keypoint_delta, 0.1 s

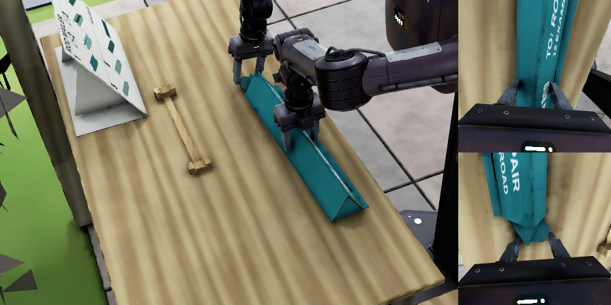R -83 1222 1518, -20 98 -10, -87 -22 -43, 54. L 42 1214 1246, 0 100 0, 93 0 38, 61. Base. Camera 1246, -8 70 71, 99 11 0

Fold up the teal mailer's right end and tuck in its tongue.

R513503508472499484489486479 L501511499495501498506501503 B500500500
